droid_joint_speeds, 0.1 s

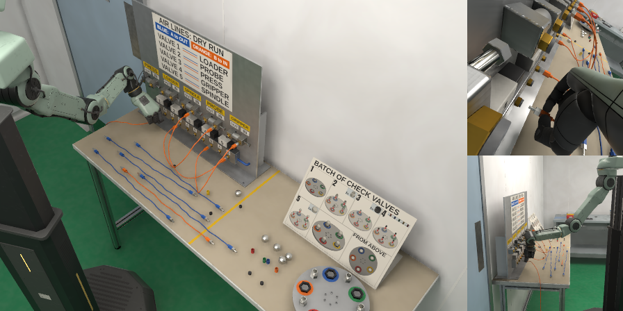R joints 1 36 50 -34 -97 123, 678 -138 64, 16 -5 -99, -52 -85 -5, 0, tips 23 42 129, 24 67 131, 8 54 75, -14 52 67. Torso joints 792. Base. Camera -844 -903 1464, 69 18 -70, 25 -97 0

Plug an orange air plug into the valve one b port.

[0.00, -0.01, 0.02, 0.00, -0.01, 0.00, 1.00, 0.000, 0.000, 0.000, 0.000, 0.000, 0.000, 0.000, 0.000, 0.000, 0.000, 0.000, 0.000, 0.000, 0.000, 0.000, 0.00]
